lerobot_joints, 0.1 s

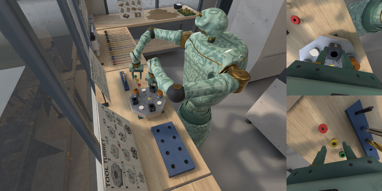R joints 97 57 -99 108 112 -94 11, 478 -282 866, 1 0 -100, 94 -35 1, 52. L joints 98 1 -93 95 121 -104 -8, 408 -70 909, 0 -1 -100, -71 70 0, 42. Torso joints 270. Base. Camera 674 628 1621, -18 -66 -73, -96 29 -3
{"right_j1.pos": 97.1, "right_j2.pos": 56.6, "right_j3.pos": -99.5, "right_j4.pos": 108.1, "right_j5.pos": 112.1, "right_j6.pos": -94.1, "right_j7.pos": 11.0, "right_grip.pos": 48, "left_j1.pos": 98.4, "left_j2.pos": 1.5, "left_j3.pos": -93.5, "left_j4.pos": 94.8, "left_j5.pos": 120.6, "left_j6.pos": -104.2, "left_j7.pos": -8.4, "left_grip.pos": 38, "t1.pos": 269.9, "forward.pos": 0.0, "left.pos": 0.0, "turn_left.pos": 0.0}

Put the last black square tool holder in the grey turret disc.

{"right_j1.pos": 97.1, "right_j2.pos": 56.5, "right_j3.pos": -99.5, "right_j4.pos": 108.1, "right_j5.pos": 112.1, "right_j6.pos": -94.1, "right_j7.pos": 11.0, "right_grip.pos": 48, "left_j1.pos": 97.4, "left_j2.pos": 1.6, "left_j3.pos": -93.9, "left_j4.pos": 95.0, "left_j5.pos": 119.0, "left_j6.pos": -103.5, "left_j7.pos": -8.6, "left_grip.pos": 29, "t1.pos": 269.8, "forward.pos": 0.0, "left.pos": 0.1, "turn_left.pos": 0.0}
